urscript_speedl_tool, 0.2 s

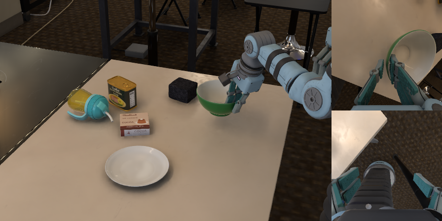R 526 632 1234, 0 100 0, 90 0 43, 120. L 199 660 1085, -15 94 31, -41 -34 85, 14. Camera 1532, 0 53 85, 100 0 0

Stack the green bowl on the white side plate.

speedl(in_tool([0.000, 0.000, 0.000, 0.00, 0.00, 0.00]), a=5) # right
rq_move(0) # right
speedl(in_tool([0.006, 0.002, -0.005, 0.00, 0.00, 0.00]), a=5) # left
rq_move(255) # left
